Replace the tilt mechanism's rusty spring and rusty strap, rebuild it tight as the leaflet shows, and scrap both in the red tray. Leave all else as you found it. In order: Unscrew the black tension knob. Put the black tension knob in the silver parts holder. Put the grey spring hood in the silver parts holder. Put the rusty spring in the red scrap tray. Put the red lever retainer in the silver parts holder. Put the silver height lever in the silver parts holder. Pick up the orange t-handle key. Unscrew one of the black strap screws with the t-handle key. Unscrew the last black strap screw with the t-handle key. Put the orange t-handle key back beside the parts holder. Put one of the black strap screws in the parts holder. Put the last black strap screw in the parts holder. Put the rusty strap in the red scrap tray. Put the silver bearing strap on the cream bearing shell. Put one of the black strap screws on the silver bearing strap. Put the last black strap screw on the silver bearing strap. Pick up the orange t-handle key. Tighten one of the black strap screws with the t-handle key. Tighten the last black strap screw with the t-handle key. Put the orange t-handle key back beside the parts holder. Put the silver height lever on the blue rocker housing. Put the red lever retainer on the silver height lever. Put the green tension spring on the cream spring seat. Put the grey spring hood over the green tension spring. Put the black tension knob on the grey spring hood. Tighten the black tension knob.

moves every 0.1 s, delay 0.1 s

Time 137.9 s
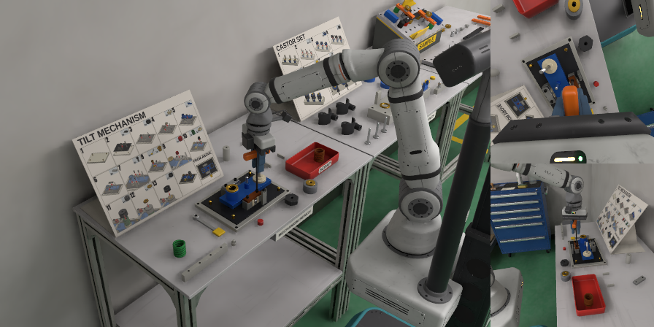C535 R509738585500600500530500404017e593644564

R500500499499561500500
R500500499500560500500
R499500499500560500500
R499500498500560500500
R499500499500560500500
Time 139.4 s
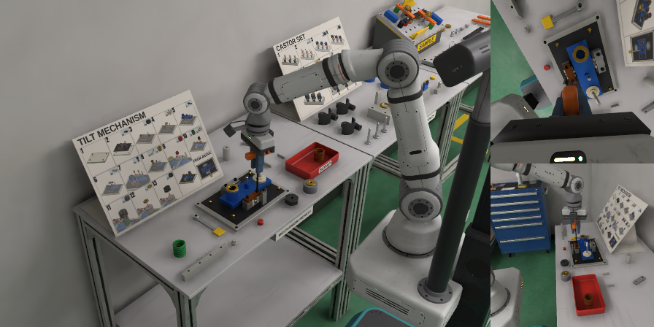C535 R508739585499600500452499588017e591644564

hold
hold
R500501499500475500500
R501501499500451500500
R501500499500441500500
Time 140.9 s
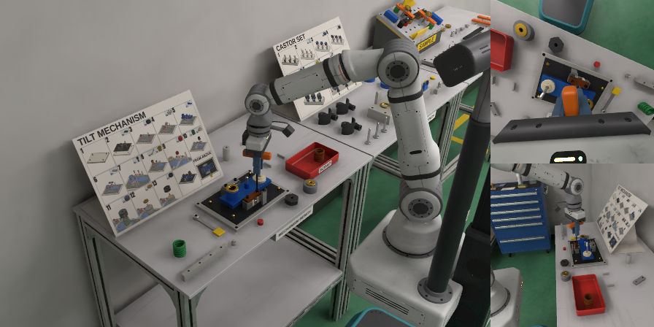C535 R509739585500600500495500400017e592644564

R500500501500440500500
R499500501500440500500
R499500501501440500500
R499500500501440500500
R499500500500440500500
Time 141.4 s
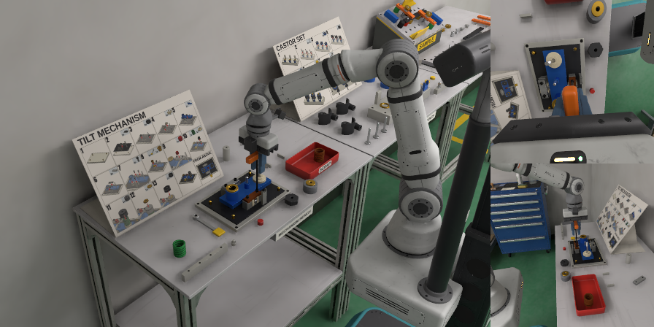C535 R509739586500600500587500451017e592644564

R499500500500440500500
R499500500500440500500
R499500499500439500500
R499500499500439500500
R499500499500440500500
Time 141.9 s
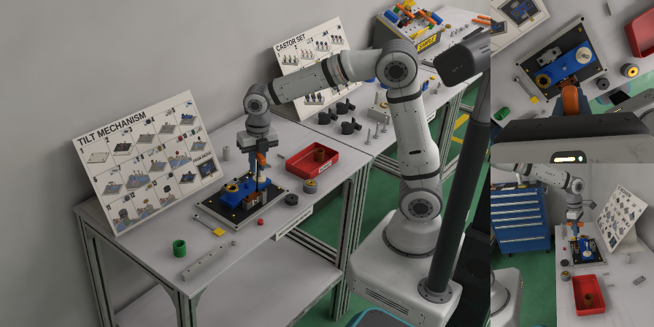C535 R508739585500600501582500557017e591644564

R499500499500444500500
R500500500500465500500
R500500500500487500500
hold
hold
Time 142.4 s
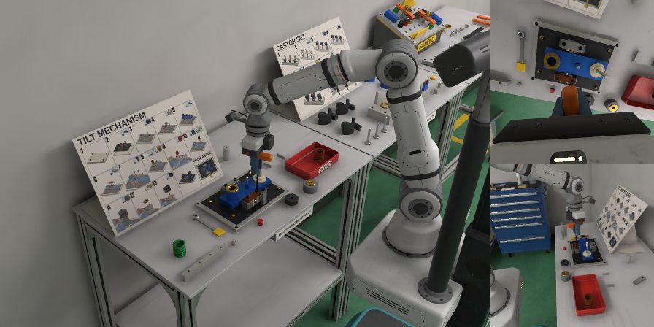C535 R508739585500600500541500591017e591644564

R500495500
R500487501500501500500
R499475504500507500500
R496467510500515500500
R490471523500523500500
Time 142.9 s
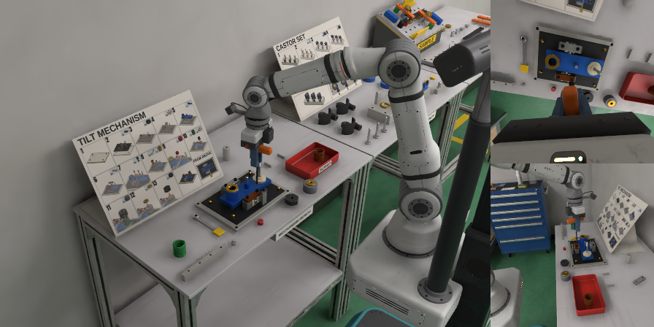C535 R507730587500600501551500586017e593643564

R485481536499530500500
R481492546499536500500
R480498549500539500500
R481500548501541500500
R481500547501542500500
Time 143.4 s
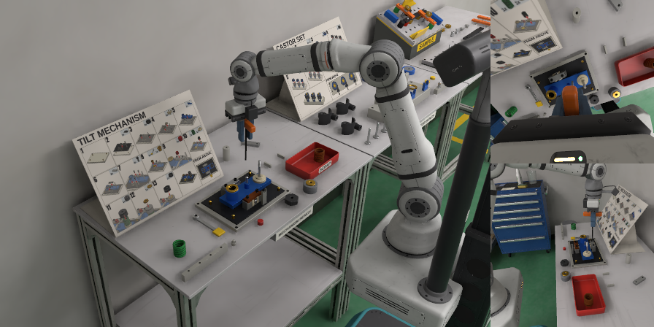C535 R497725610500600500593500536017e581649574

R481500546501542500500
R481500546500542500500
R480500548500541501500
R481502549500540501500
R483512543501535500500
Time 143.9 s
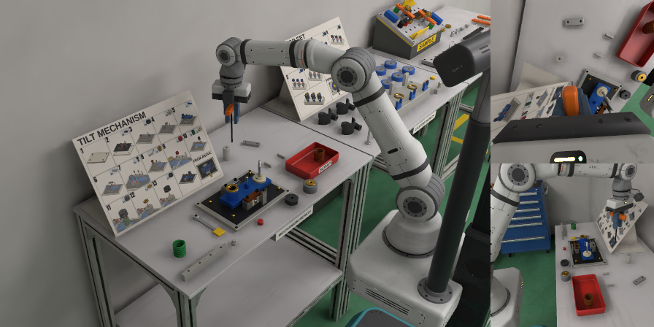C535 R487725636500600499592500461017e567661589

R486522534501528500500
R491527521500520500500
R496527510500513500500
R499520502501507500500
R500512499
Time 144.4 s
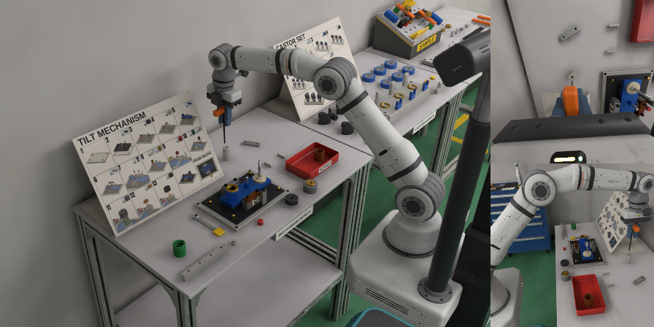C535 R482738646500600500574500432017e560670596

R501505499500500501500
R501502500
hold
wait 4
R501500501
R502500502
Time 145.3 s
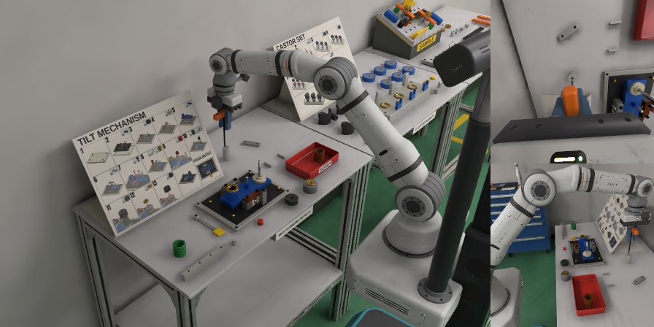C535 R482739646499600500574501432017e561669596

R504501503
R503502502
R502504501
R500506500
R500506500
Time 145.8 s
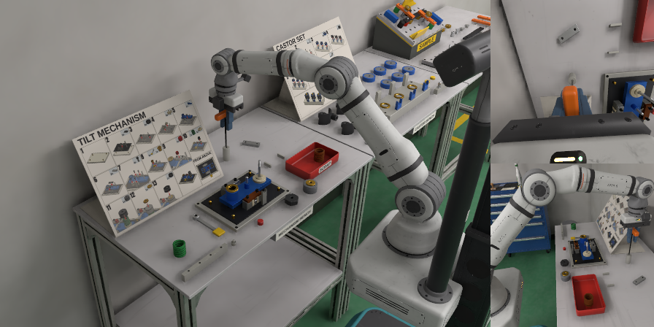C535 R484741647499600500574501432017e561669596

R500504500
R500502500
hold
hold
R501508501
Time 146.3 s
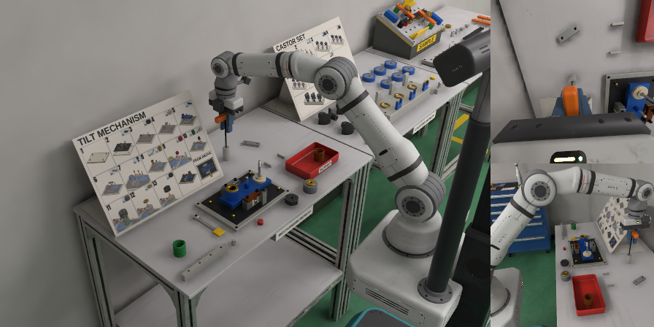C535 R484742647499600500574501432017e561669596

R502516502
R502522501
R501522501
R501516501
R501510501
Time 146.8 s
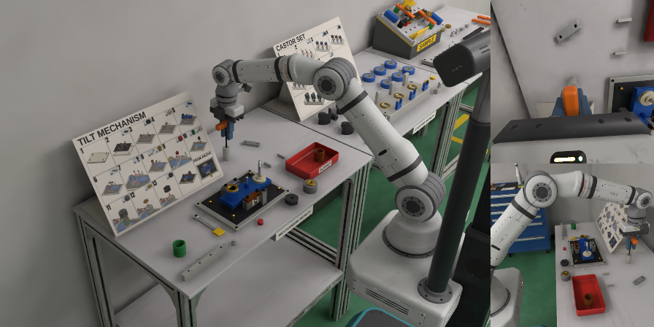C535 R484752647499600500574500432017e560671597

hold
hold
R501501501501500499518
hold
R500500500
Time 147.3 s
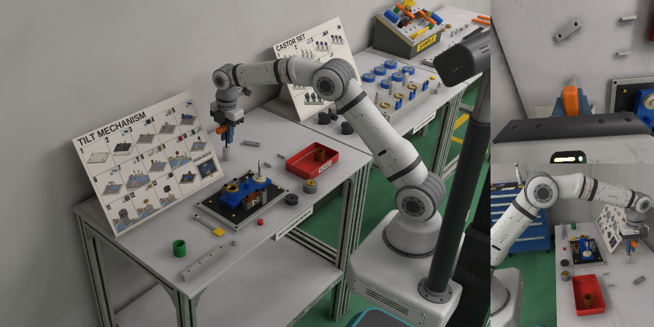C535 R484753648499600500574501432025e560671598

hold
hold
hold
R500489500
R500477500
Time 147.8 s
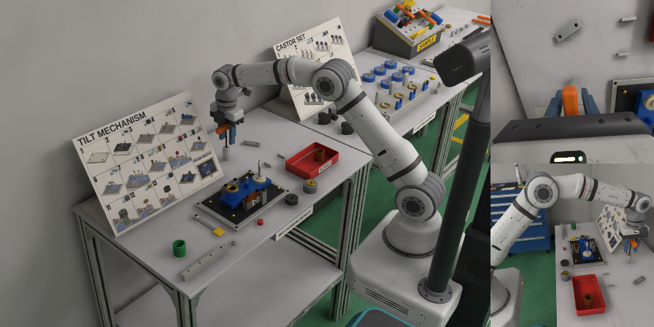C535 R484753647500600500574500432035e560671597

R501463499
R501455498500501500497
R501454495500505500500
R502459490499509500500
R506474478499514500500
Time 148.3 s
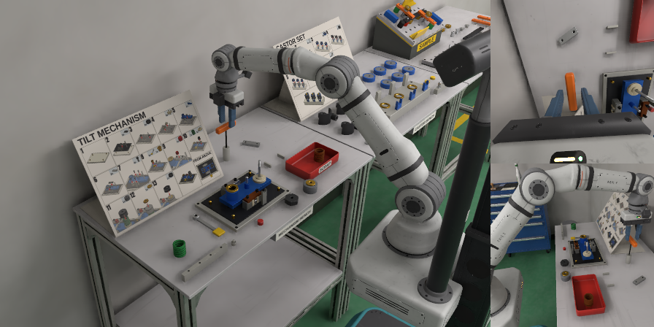C535 R484732646499600501570501429032e563667595

R508489467500518500496
R510501457500522500500
R511509452500526500497
R512513451499530499500
R512513451499532500500
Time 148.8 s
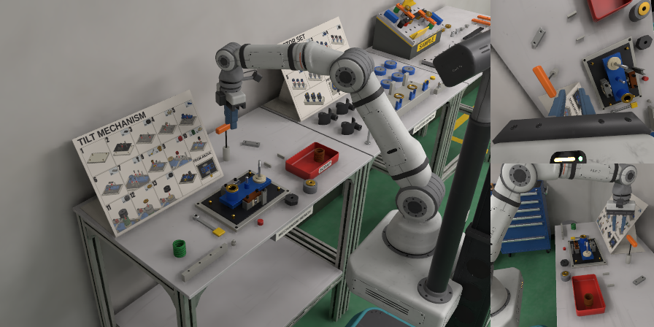C535 R489730626499600501537501407025e572655582

R511513451500533500500
R512512450500533500495
R512512450499532500500
R512513451499532500500
R511514451499530500500
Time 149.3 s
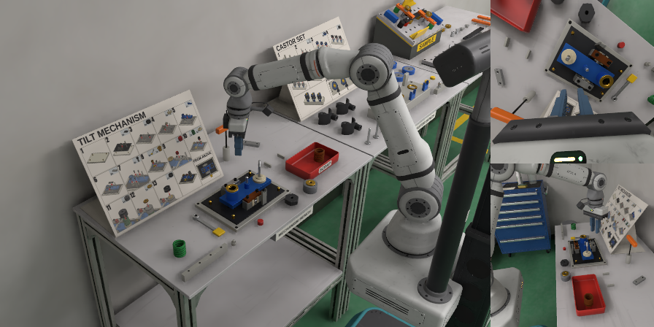C535 R496737599499600501478501402020e581648570

R511516453499528500500
R510523460499525500500
R507530469499521500500
R503532481500515500500
R502528492500509500500
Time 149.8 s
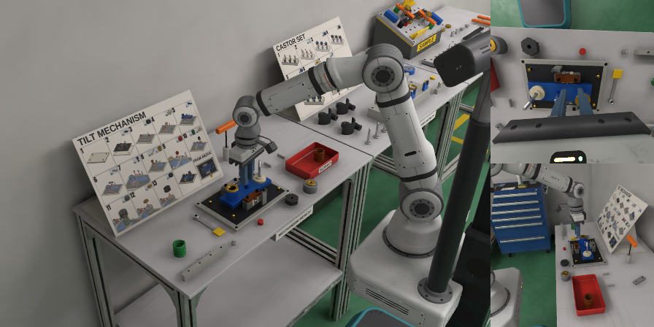C535 R501750578500600500437500422020e582647564

R501519498499504500500
R500512500
R500506500
hold
hold
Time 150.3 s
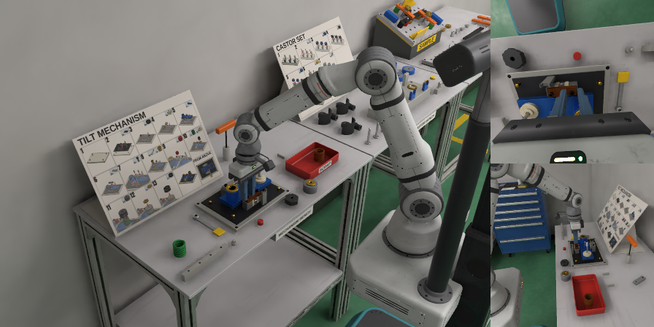C535 R501757577500600500433500426020e579649564

hold
hold
R500501500
R500502500500500500480
hold
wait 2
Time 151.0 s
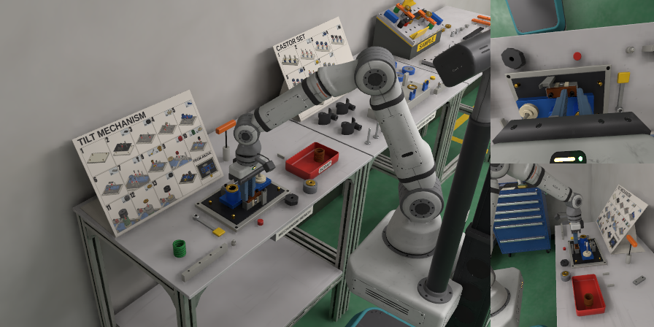C535 R501758577500600500433500426010e579649564

R500500500
hold
hold
R500499500
R500497500
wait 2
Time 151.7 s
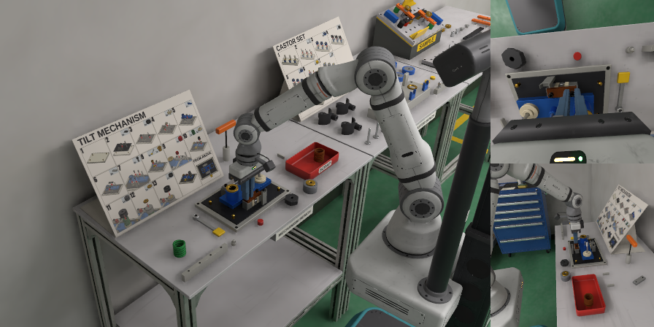C535 R501757577500600500433500426008e579649564

hold
R500493500
R500485499
R498474495
R495468488
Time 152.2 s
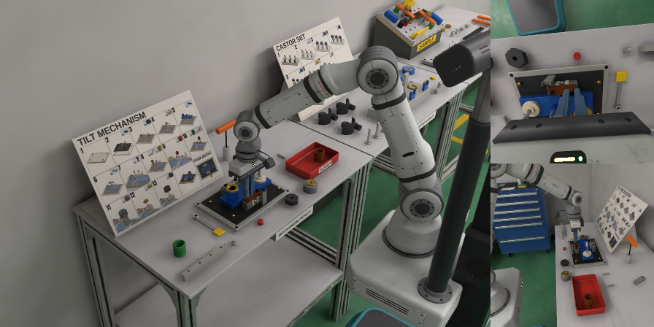C535 R501753577500600500433500426008e582647563

R488473475
R482485462
R477496454
R476500450
R476502449
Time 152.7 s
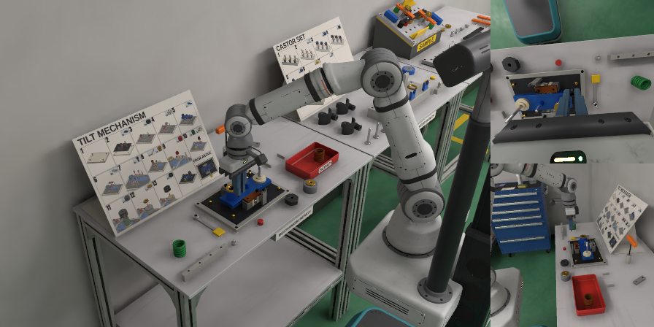C535 R493744559500600500433500426008e577649557

R475503449
R475503450
R476504451
R479513456
R483522464
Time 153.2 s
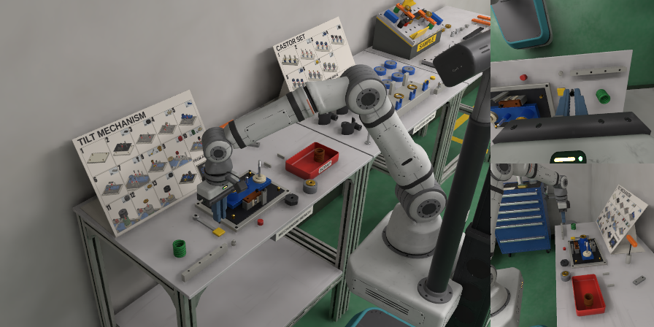C535 R480746532500600500433500426008e565657546

R489528478
R495529490
R498522497500501501500
R500514500
R501506500500500500500
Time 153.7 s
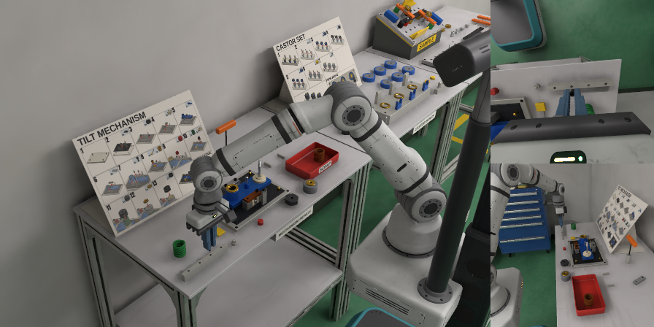C535 R476759524500600500432500427008e559662543

hold
hold
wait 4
R500500501
R501501501
R501503501
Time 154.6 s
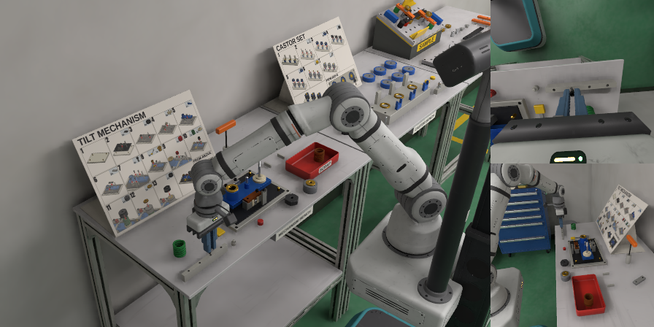C535 R476760524500600500432500426008e559662543

R500504500
R500506500
R500506500
R501506500
R500505500
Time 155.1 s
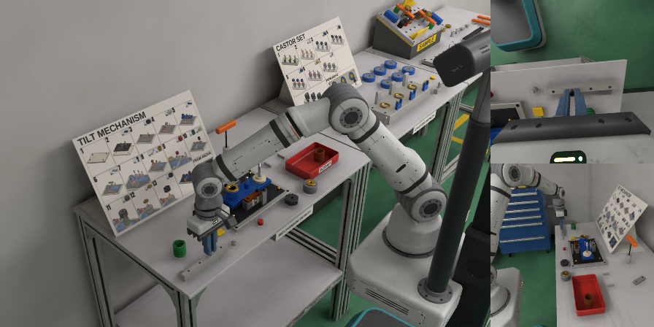C535 R476763524500600500432500426008e558663543

R500505500
R500506500
R500506500
R500504500
hold
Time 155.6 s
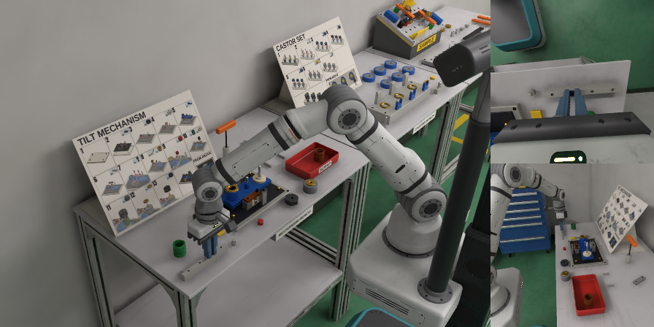C535 R476765524500600500432500426008e557663542

hold
R500501500500500500512
hold
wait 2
R501500501
hold
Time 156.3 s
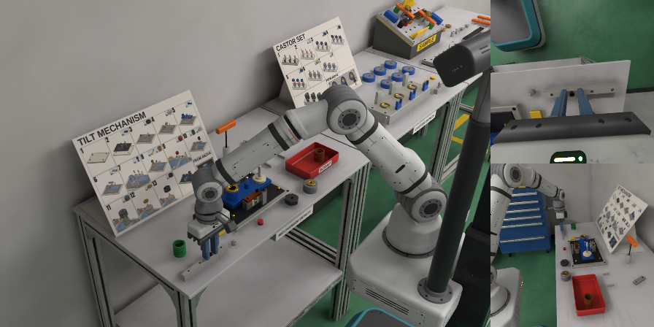C535 R476765524500600500432500426020e557663542

hold
R500500500
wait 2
R500489500
R501478502
R506469510
